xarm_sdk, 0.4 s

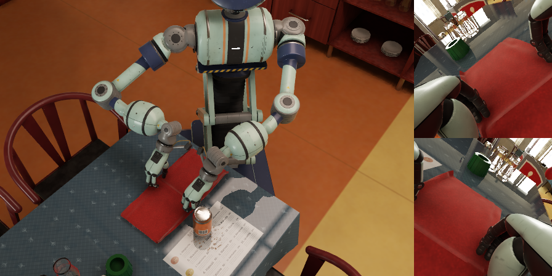R 490 -329 15, 0 1 -100, 71 -71 -1, 31, tips 15 24 124, 24 70 125, 6 70 125, -10 41 66. L 604 -208 15, 0 0 -100, -64 77 -1, 31, tips 15 -24 124, 24 -69 126, 6 -70 125, -10 -40 66. Camera 1411 -251 1384, -63 7 -78, 10 99 1
right.set_servo_cartesian([490.0, -328.6, 15.1, -179.6, -0.7, 45.1])
right.set_gripper_position(278)
right.move_thumb(14.8, 23.5, 124.2)
right.move_index(23.7, 69.8, 125.3)
right.move_middle(6.3, 70.1, 124.9)
right.move_ring(-9.8, 40.5, 65.9)
left.set_servo_cartesian([603.5, -208.2, 15.1, -179.6, 0.0, -140.1])
left.set_gripper_position(272)
left.move_thumb(15.1, -23.7, 124.1)
left.move_index(23.8, -69.2, 125.6)
left.move_middle(6.4, -69.7, 125.4)
left.move_ring(-9.9, -40.1, 66.3)

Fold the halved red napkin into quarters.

right.set_servo_cartesian([489.4, -328.6, 11.1, -179.5, -0.6, 45.1])
right.set_gripper_position(305)
right.move_thumb(15.0, 23.2, 124.2)
right.move_index(23.7, 71.8, 125.2)
right.move_middle(5.5, 71.5, 125.9)
right.move_ring(-9.9, 40.6, 65.2)
left.set_servo_cartesian([603.9, -208.1, 10.7, -179.3, 0.2, -140.1])
left.set_gripper_position(303)
left.move_thumb(15.3, -23.2, 124.1)
left.move_index(23.7, -71.8, 125.6)
left.move_middle(6.4, -71.8, 125.4)
left.move_ring(-9.9, -40.1, 66.4)
